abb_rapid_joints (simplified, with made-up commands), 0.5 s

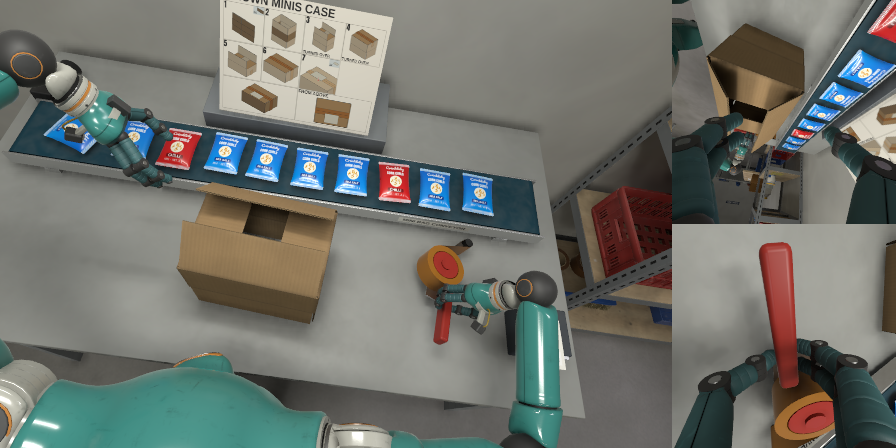R joints 12 71 24 97 95 -99 -65, 389 -475 857, 7 39 -92, 29 87 39, 15, tips 0 -15 143, 12 17 146, -12 18 147. L joints 134 81 -89 95 -43 75 56, 501 157 1133, 5 -55 -83, 97 22 -9, 89, tips 0 54 145, 12 -53 146, -12 -53 147. Torso joints 417. Base. Camera 92 -134 1745, 47 -5 -88, 11 -99 11
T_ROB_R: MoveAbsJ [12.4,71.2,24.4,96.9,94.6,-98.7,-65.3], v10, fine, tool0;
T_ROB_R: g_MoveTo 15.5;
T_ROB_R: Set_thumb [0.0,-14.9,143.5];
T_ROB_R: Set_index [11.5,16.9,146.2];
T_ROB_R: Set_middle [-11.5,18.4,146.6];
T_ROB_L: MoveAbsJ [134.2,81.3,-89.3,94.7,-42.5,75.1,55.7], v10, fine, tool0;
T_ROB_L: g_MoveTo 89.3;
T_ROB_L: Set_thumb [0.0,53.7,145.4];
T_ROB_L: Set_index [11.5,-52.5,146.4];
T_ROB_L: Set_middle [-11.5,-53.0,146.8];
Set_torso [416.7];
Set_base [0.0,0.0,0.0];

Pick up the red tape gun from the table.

T_ROB_R: MoveAbsJ [5.5,59.8,39.3,99.7,101.0,-93.9,-49.4], v150, fine, tool0;
T_ROB_R: g_MoveTo 0.8;
T_ROB_R: Set_thumb [0.0,11.6,128.9];
T_ROB_R: Set_index [11.5,-7.2,135.3];
T_ROB_R: Set_middle [-11.5,-8.1,134.5];
T_ROB_L: MoveAbsJ [134.3,81.3,-89.3,94.7,-42.6,75.1,55.7], v10, fine, tool0;
T_ROB_L: g_MoveTo 89.8;
T_ROB_L: Set_thumb [0.0,54.5,144.8];
T_ROB_L: Set_index [11.5,-52.9,146.4];
T_ROB_L: Set_middle [-11.5,-52.6,146.0];
Set_base [-0.1,-0.1,0.0];
